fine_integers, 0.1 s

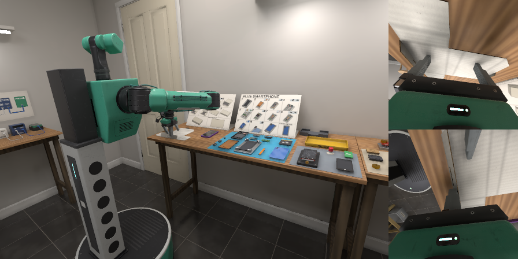R 460 -46 33, 0 0 -100, 100 -1 0, 0. L 567 34 17, 1 -51 -86, 100 1 0, 110. Base. Camera -501 -982 449, 77 58 -28, 58 -81 -7
45986,-4639,3275,-22271,-22121,-20,0,56665,3380,1685,19042,19277,-5250,10993,0,0,0

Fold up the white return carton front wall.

46899,-4704,2296,-22306,-22118,-24,0,56525,3373,501,19110,19357,-5178,11000,-1,-3,1
